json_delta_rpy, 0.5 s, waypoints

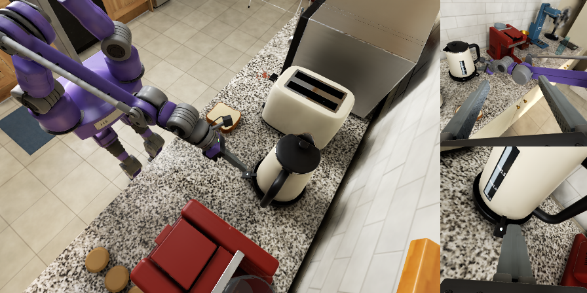R 692 19 93, 75 20 -63, 53 -75 39, 0. L 304 158 454, 61 -66 -43, -62 -74 26, 80. Camera 788 -270 742, -26 41 -87, 81 59 3

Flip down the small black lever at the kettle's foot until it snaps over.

{"right": {"position": {"x": -77.4, "y": -19.8, "z": 73.3}, "rotation": {"roll": 0.0, "pitch": -0.1, "yaw": 0.0}, "grip": 1.00}, "left": {"position": {"x": -1.6, "y": -0.1, "z": 0.4}, "rotation": {"roll": 0.0, "pitch": -0.1, "yaw": 0.0}}}
